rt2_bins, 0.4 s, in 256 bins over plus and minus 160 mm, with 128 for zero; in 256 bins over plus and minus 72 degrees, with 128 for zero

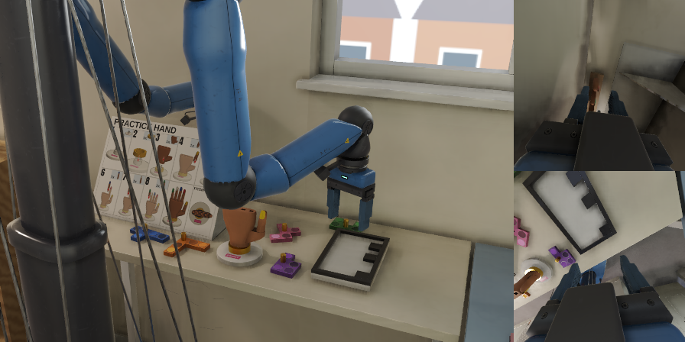R 390 -341 179, 0 0 -100, -21 -98 0, 74. L 607 194 135, 1 -8 -100, -99 -17 1, 38. Base. Camera -655 -769 741, 78 50 -37, 54 -84 0

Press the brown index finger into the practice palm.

0 128 128 128 128 128 128 54 129 134 113 128 128 128 151 128 128 128
